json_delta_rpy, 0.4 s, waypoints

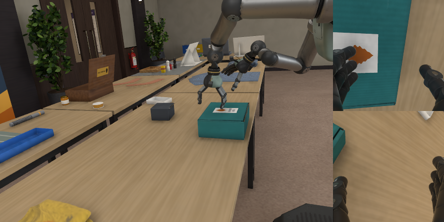R 518 -279 188, 66 -12 -74, 38 -79 47, 126, tips 0 -76 145, 23 74 147, 0 74 147, -23 74 147. L 575 -28 123, 12 -1 -99, 99 -1 12, 98, tips 0 59 145, 23 -57 147, 0 -57 146, -23 -58 147. Base. Camera 297 1179 480, 38 -88 -30, -92 -37 -9

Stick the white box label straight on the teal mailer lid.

{"right": {"position": {"x": 0.4, "y": 0.4, "z": -0.4}, "thumb": {"thumb_x": 0.0, "thumb_y": 0.1, "thumb_z": 0.1}, "index": {"index_x": 0.0, "index_y": -0.1, "index_z": 0.1}, "middle": {"middle_x": 0.0, "middle_y": -0.1, "middle_z": 0.1}, "ring": {"ring_x": 0.0, "ring_y": -0.1, "ring_z": 0.1}}, "left": {"position": {"x": -4.3, "y": 1.0, "z": -16.0}, "rotation": {"roll": 0.0, "pitch": 0.2, "yaw": 0.0}, "thumb": {"thumb_x": 0.0, "thumb_y": -0.4, "thumb_z": -0.2}, "index": {"index_x": 0.0, "index_y": -0.6, "index_z": 0.3}, "middle": {"middle_x": 0.0, "middle_y": -0.7, "middle_z": 0.1}, "ring": {"ring_x": 0.0, "ring_y": 1.0, "ring_z": 0.0}}}
